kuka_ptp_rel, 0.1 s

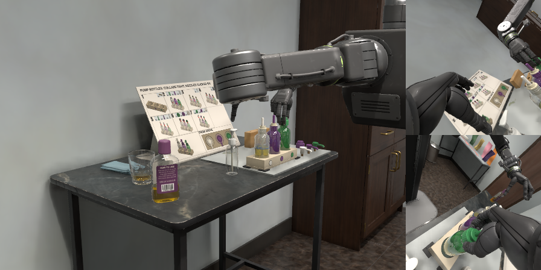R joints 98 52 -108 107 124 -56 -61, 441 -127 145, 0 -1 -100, -21 98 0, 25, tips 13 21 104, 19 58 105, 5 59 105, -9 34 53, -18 33 48. L joints 80 76 -94 134 5 -17 76, 475 136 221, 48 -43 -77, -57 51 -64, 80, tips 13 7 104, 18 -86 105, 3 -85 106, -11 -86 103, -24 -86 87. Torso joints 654. Base. Camera -310 1153 397, 65 -73 -20, -75 -66 -1

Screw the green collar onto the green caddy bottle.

R: PTP_REL {A1 3.71, A2 1.37, A3 -4.19, A4 3.86, A5 -5.73, A6 6.11, A7 12.91}
R: GRIP(9.0)
R: SET_thumb({thumb_x -0.7, thumb_y -2.1, thumb_z 2.6})
R: SET_index({index_x -0.3, index_y 0.9, index_z 1.0})
R: SET_middle({middle_x 0.6, middle_y 1.9, middle_z 0.8})
L: PTP_REL {A1 0.79, A2 0.04, A3 -0.38, A4 0.05, A5 0.93, A6 0.00, A7 -0.53}
L: GRIP(79.8)
SET_torso({t1 -2.3})
